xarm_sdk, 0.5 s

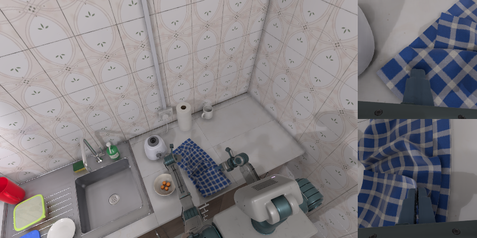R 498 -126 908, 36 55 -75, 24 -83 -50, 3. L 729 89 877, 51 -31 -80, -52 -86 0, 0. Camera -10 277 2236, 60 -20 -77, -41 -91 -8
right.set_servo_cartesian([497.9, -125.8, 907.6, -146.3, -25.5, -0.1])
right.set_gripper_position(24)
left.set_servo_cartesian([729.5, 88.5, 877.4, 179.8, -36.4, -31.0])
left.set_gripper_position(0)

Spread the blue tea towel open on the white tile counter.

right.set_servo_cartesian([498.5, -125.5, 907.3, -146.4, -25.5, -0.1])
right.set_gripper_position(15)
left.set_servo_cartesian([720.7, 85.2, 930.9, 180.1, -35.1, -33.2])
left.set_gripper_position(155)
